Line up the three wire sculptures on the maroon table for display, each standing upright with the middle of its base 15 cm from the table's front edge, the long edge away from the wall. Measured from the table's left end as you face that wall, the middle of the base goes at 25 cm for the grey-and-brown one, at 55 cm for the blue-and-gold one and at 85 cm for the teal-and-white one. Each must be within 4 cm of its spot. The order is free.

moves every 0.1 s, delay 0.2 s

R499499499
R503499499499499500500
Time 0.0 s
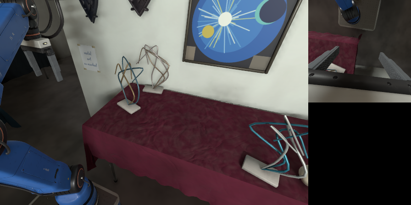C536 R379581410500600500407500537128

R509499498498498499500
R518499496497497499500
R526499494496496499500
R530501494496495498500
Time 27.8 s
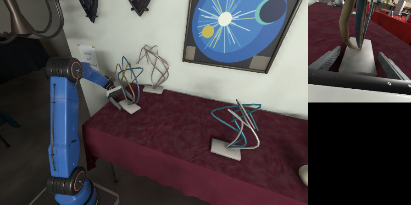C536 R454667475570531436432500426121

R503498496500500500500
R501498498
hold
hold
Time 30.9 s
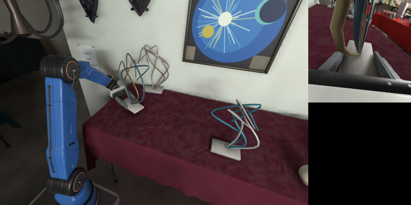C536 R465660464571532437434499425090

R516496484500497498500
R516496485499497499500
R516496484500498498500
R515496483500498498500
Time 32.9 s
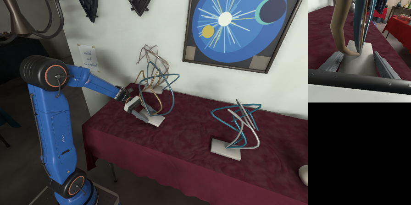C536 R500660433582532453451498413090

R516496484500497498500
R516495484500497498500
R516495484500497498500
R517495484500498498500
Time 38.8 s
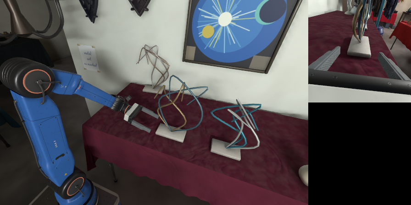C536 R503661419589528465463500407122

hold
R494497504
R488496510500500501500
R481494518500499501500
R477493524500498501497
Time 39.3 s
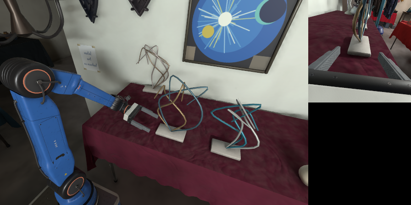C536 R502661420589528465463500407122

R472491530500498501500
R468491534501498501500
R467491537501498501500
R468492538501498502500
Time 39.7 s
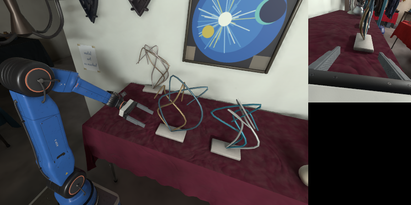C536 R493659429590529466465499406119

R472492539501498502500
R475493539501498502497
R478494538500498501500
R480495538500498501500
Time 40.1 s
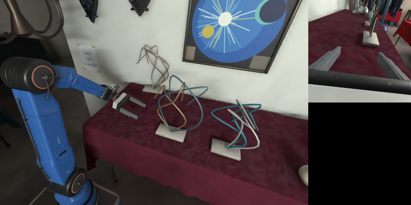C536 R480656445590532469468500405119

R481497539501498501500
R482498540501497501500
R483499541
R483499543500498500497
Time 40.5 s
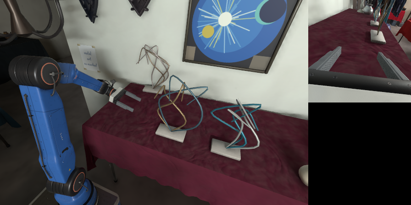C536 R472655460590533472470500405116

R485500546500498500500
R487500549500497500496
R490499549
R491498549500498500500
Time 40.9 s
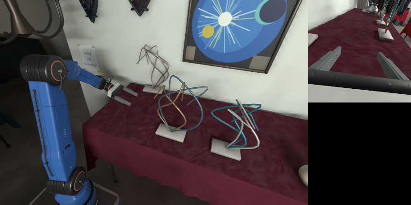C536 R465655478590534474473499404116

R495498549500497500500
R500498548
R506498546501498499500
R511499544501498499500
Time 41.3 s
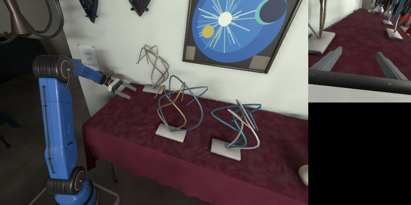C536 R461655498591534476475499403112

R514500542500498500497
R516502541500499500497
R517503541500499499497
R518503541501499499500
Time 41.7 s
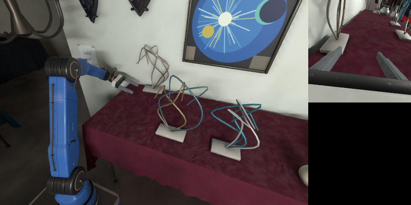C536 R465656516591534478477499403112

R517503537
R516502532
R512502524
R508501517500500499500
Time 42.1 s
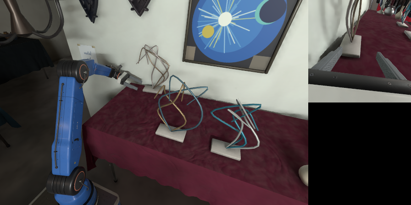C536 R471658533591534478477499403109

R504500509
hold
hold
hold
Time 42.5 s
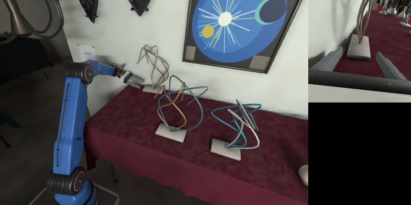C536 R475659541591534478477499403109

hold
R503499498
R506501497
R510502496
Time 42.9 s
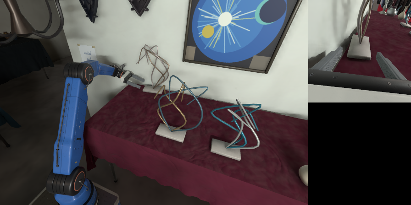C536 R475659541592534478477500403109

R513504496
R517505494
R519506493
R520505493
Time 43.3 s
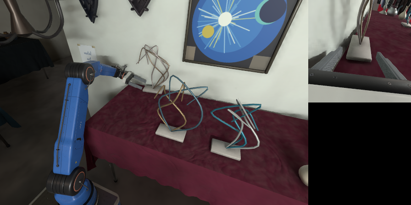C536 R480661539592534478477500403109

R521505493
R522505493
R522504494500500499500
R522503494
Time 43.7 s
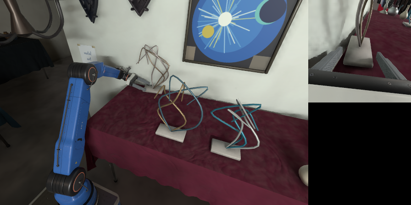C536 R488664537592534478477500403109

R522502493
R521501493
R521500494
R519500495
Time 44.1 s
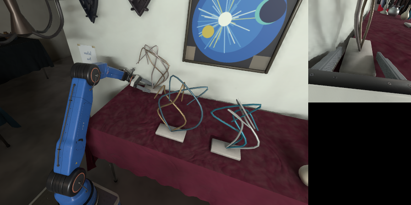C536 R497666535592533478477500403109

R516500496
R512499496
R509498497500500499500
hold
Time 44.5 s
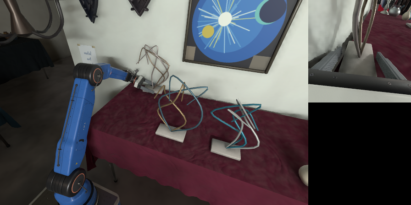C536 R505667533592533478477500403109

R501499500
hold
hold
R499497499500500500460
R499497499500500500460
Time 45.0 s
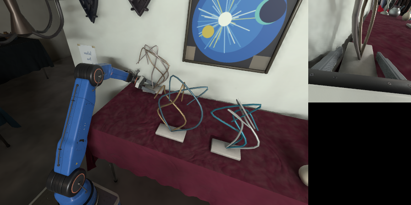C536 R507667532592532478477500403109

R500498499500500500460
hold
R500498500500500500490
R500498500500500500490
